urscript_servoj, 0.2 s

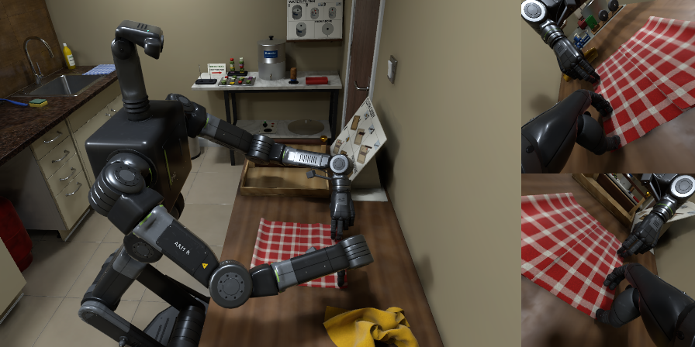R joints 52 17 -39 59 74 -81 -70, 545 -103 16, 1 1 -100, 0 100 1, 46, tips 15 16 125, 24 77 125, 7 77 125, -10 40 66, -21 39 59. L joints 54 16 -44 56 77 -79 -70, 549 89 15, 1 -1 -100, 1 100 -1, 46, tips 15 -16 124, 24 -77 125, 6 -77 125, -10 -40 66, -21 -39 60. Torso joints 327. Base. Camera 421 -840 833, -11 84 -54, 99 10 -4
servoj([0.9016, 0.2970, -0.6835, 1.0212, 1.2954, -1.4177, -1.2201]) # right
rq_move(133) # right
set_thumb([0.015, 0.016, 0.125]) # right
set_index([0.024, 0.077, 0.125]) # right
set_middle([0.007, 0.077, 0.125]) # right
set_ring([-0.010, 0.040, 0.066]) # right
set_little([-0.021, 0.039, 0.059]) # right
servoj([0.9434, 0.2851, -0.7629, 0.9783, 1.3480, -1.3802, -1.2248]) # left
rq_move(133) # left
set_thumb([0.015, -0.016, 0.124]) # left
set_index([0.024, -0.077, 0.125]) # left
set_middle([0.006, -0.077, 0.125]) # left
set_ring([-0.010, -0.040, 0.066]) # left
set_little([-0.021, -0.039, 0.060]) # left
set_torso([0.327])
set_base([0.000, 0.000, 0.0000])

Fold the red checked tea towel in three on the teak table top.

servoj([0.9004, 0.2929, -0.6841, 1.0052, 1.2947, -1.4116, -1.2331]) # right
set_thumb([0.015, 0.017, 0.125]) # right
servoj([0.9403, 0.2799, -0.7638, 0.9621, 1.3468, -1.3735, -1.2377]) # left
